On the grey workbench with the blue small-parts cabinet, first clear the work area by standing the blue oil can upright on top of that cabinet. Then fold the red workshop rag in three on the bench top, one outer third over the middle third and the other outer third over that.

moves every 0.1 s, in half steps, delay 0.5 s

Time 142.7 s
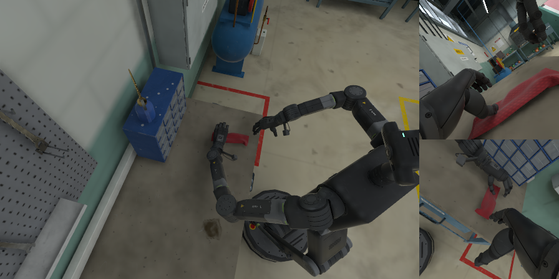C562 R589767412514599497403514521096t515488623i521606624m504607625r487607621l472604602e683705427 L533782423518572568482570431054t515487624i521419626m504419625r488418622l472417609e529738302

R524450527 L495432442500504500500t501485503l499498500
R524454525 L491430429500504500500t501486503
R522458523 L494432422502504500500t500491501
R514474514 L496438420502506500500
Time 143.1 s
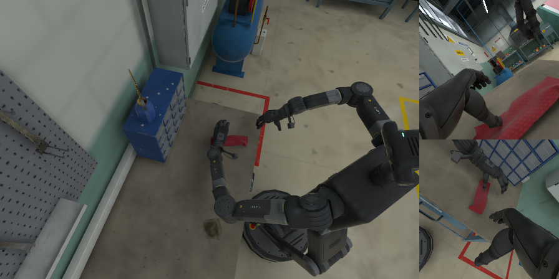C562 R593758418514599497403514521096t515488623i521606624m504607625r487607621l472604602e688700428 L533776422517572567482569430087t514513621i521411626m504411625r488411622l473411609e526734299

R509488507 L501444417500506500500t500498500
L503452415500506500500
L507460414
L509468424500504500500
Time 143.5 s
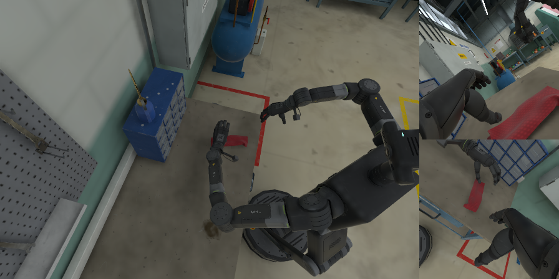C562 R597749423514599497403514521096t515488623i521606624m504607625r487607621l472604602e693696429 L532764411518572567481569431072t515499624i521411626m504411625r488411622l473410609e521724286

L509474440500504500500
L507486467500504500500
R502498500 L504494487
hold
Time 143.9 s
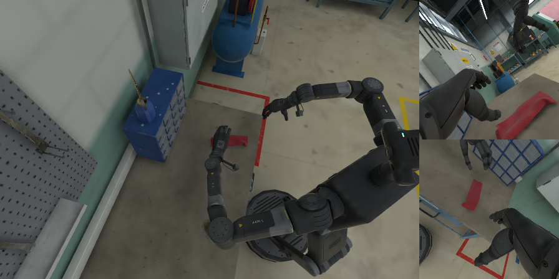C562 R598747424514599497403514521096t515488623i521606624m504607625r487607621l472604602e694695429 L531754395520572567479570432070t515496624i521411626m504411625r488410622l473410609e520715271

hold
hold
hold
hold
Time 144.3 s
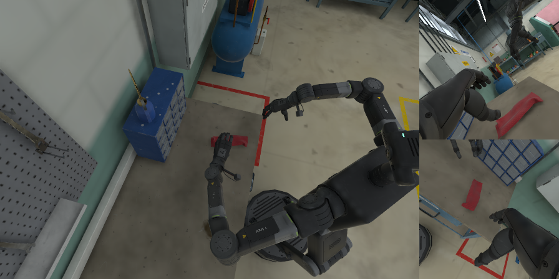C562 R598747424514599497403514521096t515488623i521606624m504607625r487607621l472604602e694695429 L533750384522572566477570432070t515496624i521411626m504411625r488410622l473410609e521709264

hold
hold
hold
hold
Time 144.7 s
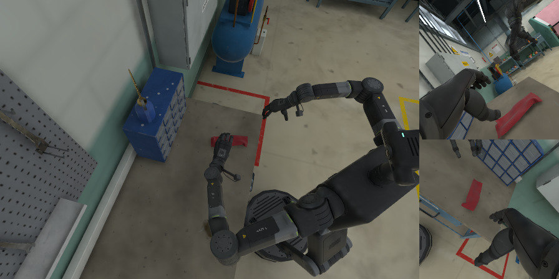C562 R598747424514599497403514521096t515488623i521606624m504607625r487607621l472604602e694695429 L533750385522572566477570432070t515496624i521411626m504411625r488410622l473410609e521709264

hold
hold
hold
hold
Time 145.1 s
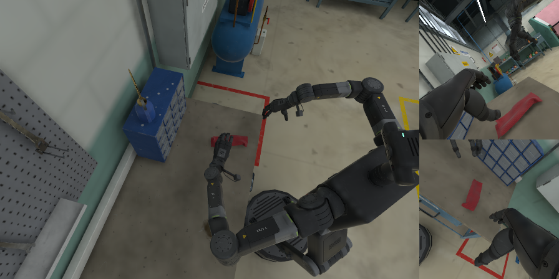C562 R598747424514599497403514521096t515488623i521606624m504607625r487607621l472604602e694695429 L533750385522572566477570432070t515496624i521411626m504411625r488410622l473410609e521709264

hold
hold
hold
hold
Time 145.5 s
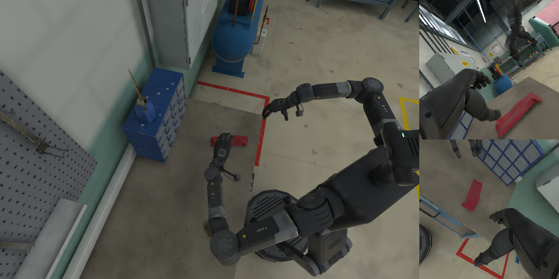C562 R598747424514599497403514521096t515488623i521606624m504607625r487607621l472604602e694695429 L533750385522572566477570432070t515496624i521411626m504411625r488410622l473410609e521709264

done
